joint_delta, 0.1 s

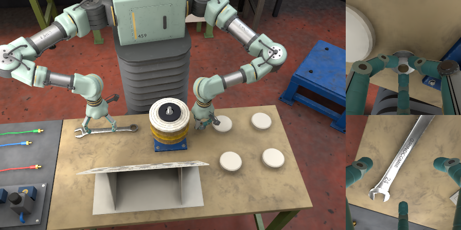R joints 96 59 -127 139 -139 80 -111, 318 -271 869, 4 -1 -100, 99 -11 4, 100, tips 0 -58 147, 50 29 146, -50 29 146. L joints 76 38 -101 122 -139 95 19, 384 152 843, 0 0 -100, 79 -62 0, 17, tips 0 16 145, 14 -8 145, -16 -9 145. Torso joints 398. Base. Camera 1101 -131 1936, -58 13 -80, 21 98 0

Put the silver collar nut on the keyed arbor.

R500500500500500500500501t500500500i501500500m500500500 L547507579544543603675485t500479487i472515479m528515480
